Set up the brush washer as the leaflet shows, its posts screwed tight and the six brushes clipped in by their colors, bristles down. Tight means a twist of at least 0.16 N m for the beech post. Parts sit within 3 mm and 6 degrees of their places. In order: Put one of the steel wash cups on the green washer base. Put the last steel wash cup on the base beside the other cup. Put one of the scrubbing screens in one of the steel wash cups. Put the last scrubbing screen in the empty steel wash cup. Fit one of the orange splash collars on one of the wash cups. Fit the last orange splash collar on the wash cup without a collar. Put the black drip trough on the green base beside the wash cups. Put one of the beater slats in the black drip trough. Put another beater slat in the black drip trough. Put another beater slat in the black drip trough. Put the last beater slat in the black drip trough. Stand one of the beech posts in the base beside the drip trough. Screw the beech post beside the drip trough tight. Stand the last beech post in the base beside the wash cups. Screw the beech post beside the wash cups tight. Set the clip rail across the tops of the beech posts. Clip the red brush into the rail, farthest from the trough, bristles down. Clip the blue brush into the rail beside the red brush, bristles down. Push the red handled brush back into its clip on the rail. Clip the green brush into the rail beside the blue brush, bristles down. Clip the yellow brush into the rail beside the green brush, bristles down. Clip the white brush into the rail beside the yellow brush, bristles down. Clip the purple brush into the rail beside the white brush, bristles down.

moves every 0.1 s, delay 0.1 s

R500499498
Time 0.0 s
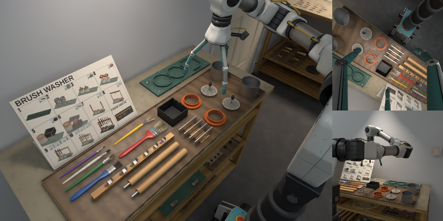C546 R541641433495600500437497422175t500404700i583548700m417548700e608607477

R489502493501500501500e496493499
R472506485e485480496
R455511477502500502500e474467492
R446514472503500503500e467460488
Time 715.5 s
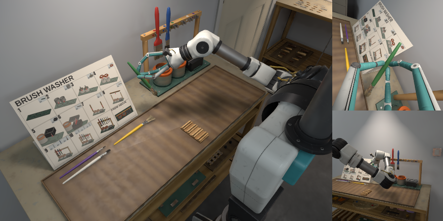C546 R476662460416553510503486599011t500484698i508505697m491506698e618658438

R539480543503517513500
R540481542503517513500e540499480
R540483541503516512500
R539485542503517512500
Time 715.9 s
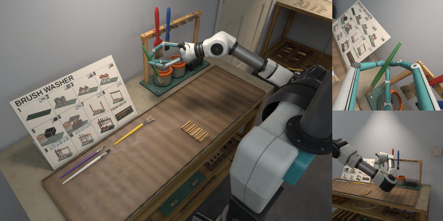C546 R488655475412539527523485596011t500484698i508505697m491506698e632656433

R539484542504517511500
R539484543504517511500e519509477
R540485543504517510500
R541486544503518510500
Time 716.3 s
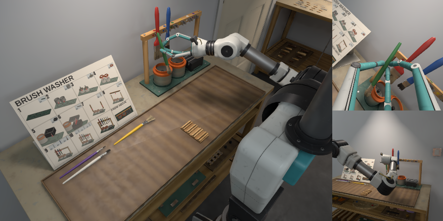C546 R500650490414527544541486590011t500484698i508505697m491506698e641658426

R539486544503518511500
R536485545503518511500
R530485544503517511500
R523485542502516510500
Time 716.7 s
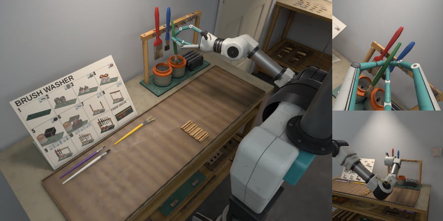C546 R513645506422516560559490580011t500484698i508505697m491506698e642663419

R515487537502513508500
R508489534501511507500
R501492527501507505500
R497494521
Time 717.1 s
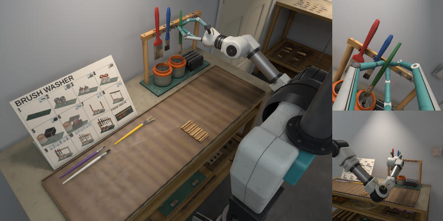C546 R520641520430507571571495570011t500484698i508505697m491506698e635670417

R496496512
hold
R499498500500501500500
hold
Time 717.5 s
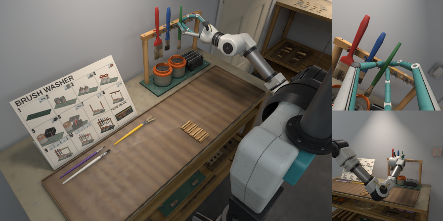C546 R519640526433505574574496568011t500484698i508505697m491506698e631671419

hold
hold
hold
hold
hold
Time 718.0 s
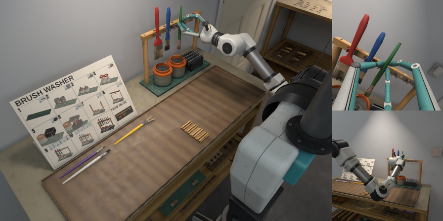C546 R519639526433505574574496567011t500484698i508505697m491506698e630671419

R499498497
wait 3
R499498498
R498498497502500501500
R496499497504500502500
R495499498505499503500
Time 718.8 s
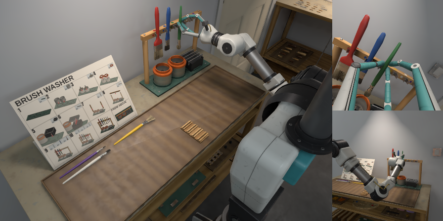C546 R519639526433505574574496567011t500484698i508505697m491506698e630672419

R495499500
R495498502504500502500
R495498502
R494498502502500501500
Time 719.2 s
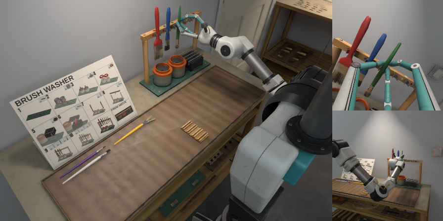C546 R517639526433500574574495567011t500484698i508505697m491506698e630672419

R495498503
R495498504
R495498504
R494498504
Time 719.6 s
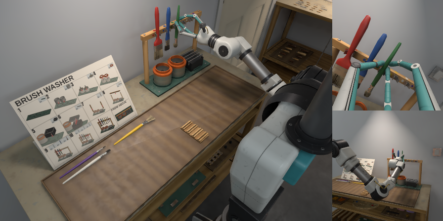C546 R516639528433498574574495567011t500484698i508505697m491506698e629671420

R495498503
R496497502
R497497501
hold
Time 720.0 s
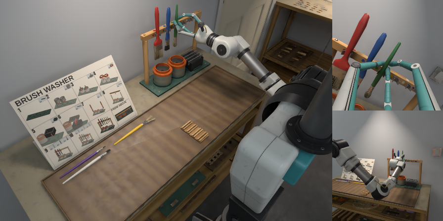C546 R514639530433498574574495567011t500484698i508505697m491506698e627671422

R499498499
hold
hold
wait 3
R500499498501500501500
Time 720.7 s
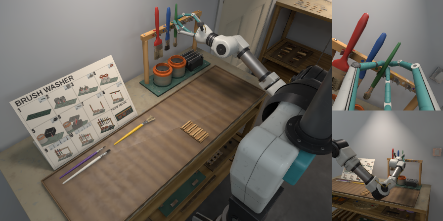C546 R514639530433498574574495567011t500484698i508506697m491506697e627670422

R500500499502500502500
R500501499503500503500
R500501499503500503500
hold
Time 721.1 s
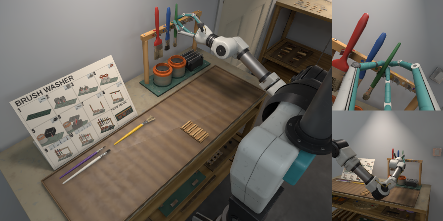C546 R514639530433496574574495567011t500484698i508506697m491506697e628670422

hold
hold
hold
Rt500508498i495496498m505496498
hold
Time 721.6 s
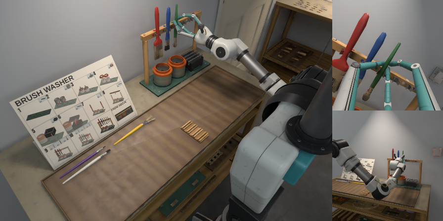C546 R514639530433494574574495567011t500484698i508506697m491506697e628670422

hold
hold
hold
Rt500514496i490490495m510491495
Rt500522492i480485490m520485490
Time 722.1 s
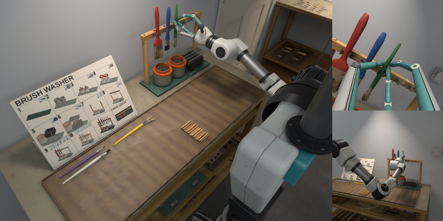C546 R514639530433494574574495567010t500485699i507506697m493506697e628670422

Rt500523492m519485490
Rt500524491i482485490m518485491
Rm517485491
R499499498501500500500i483484490m517484491
R498499498
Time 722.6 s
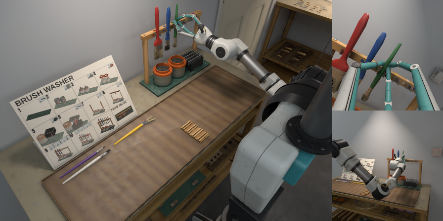C546 R514639530433494574574495567005t500486698i504505696m496505696e628670422

R497499498501500501500
R497499498501500501500
Ri483483490m516483491
hold
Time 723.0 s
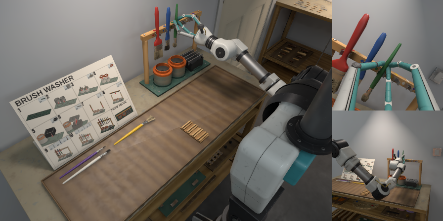C546 R514639530433492574574495567005t500486698i504505696m496505696e628670422

hold
hold
Ri484482490m515482491
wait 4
R499498498i485482491m514482492
hold
hold
hold
Rt500515495i491489495m509489495
Rt500503499i498498499m501498499
Rt500499500i501500500m499500500
Rt500499500i501500500m499500500
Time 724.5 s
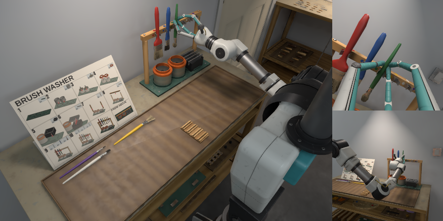C546 R514639530433492574574495567008t500485699i505506697m495506697e628670422

Rt500498500i502500500m498500500
Rt500498500i502501500m498500500
Rt500495500i508503501m491503501
Rt500494500i510504502m489504502
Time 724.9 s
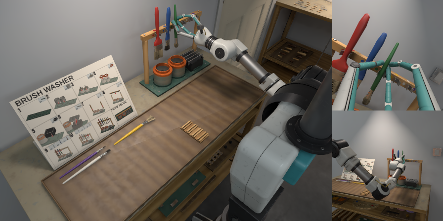C546 R513639530433492574574495567013t500482699i507507697m493507697e628670422

Rt500497500m491503502
Rt500500501i505501502
hold
Ri502500500
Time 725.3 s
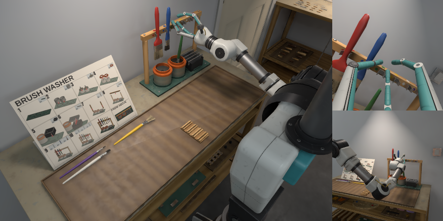C546 R513639530433492574574495567029t500478699i517510699m483510699e628670422

Rm499500501
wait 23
R499497497
R501496495
R504495492
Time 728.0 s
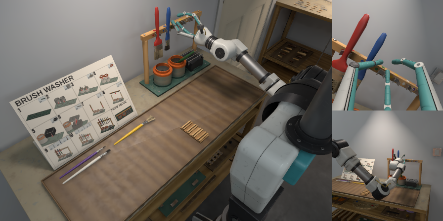C546 R513639530433492574574495567030t500478700i519511699m482510700e628670422

R508496489
R510496487
R511498485500499498500
R512499485500499495500
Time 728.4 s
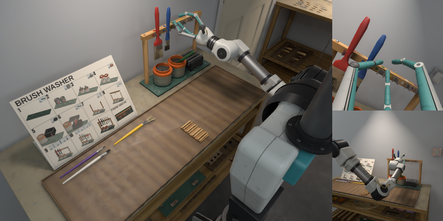C546 R515638528433492574574495567030t500478700i519511699m482511700e630671420

R512502485500498490500
R512504485499498486500
R511506484499498482500
R511505483498498480500
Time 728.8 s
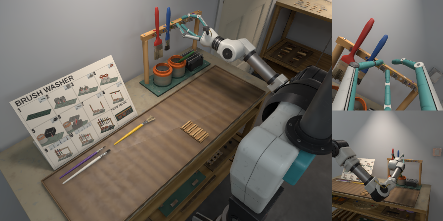C546 R519640524431498573572489568030t500478700i519511699m482510700e636668418

R512507482498498478500
R514507481498498478500
R515507480498498477500
R515505479497498477500
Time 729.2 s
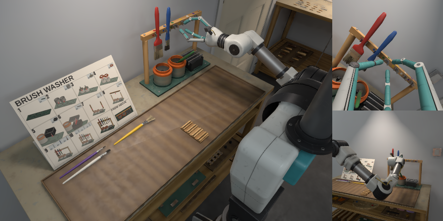C546 R524643519431515571567474570030t500478700i519511699m482510700e644661420

R513504479497498477500
R512506479497498477500
R512510479498498477500
R513514479498498477500
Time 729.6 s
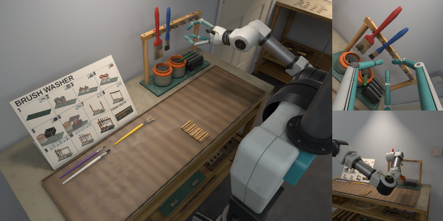C546 R529646513436533569557461572030t500478700i519511699m482510700e651650423

R515518480498498478500
R517521482498498478500
R515523485498498481500
R512523488498499484500
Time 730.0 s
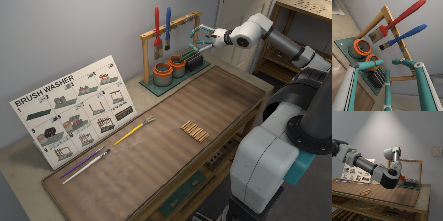C546 R535653507445549567544449574030t500478700i519511699m482510700e655640426

R507520493498499489500
R503515498499500493500
R501509500499500496500
R499504500
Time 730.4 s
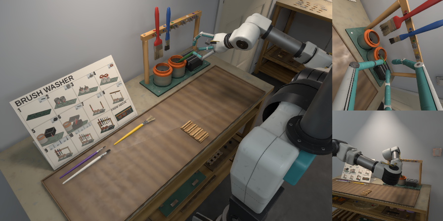C546 R539660504452558566536445575030t500478700i519511699m482510700e657635428

hold
hold
hold
R498501500
R495504502
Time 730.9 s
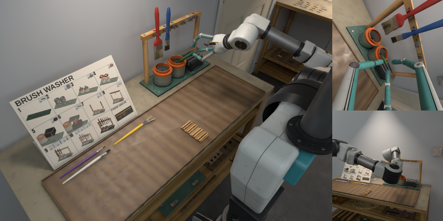C546 R539662505453559565535444575030t500478700i519511699m482510700e656634429

R492509505
R490513508
R488518511
R487521513e487516503
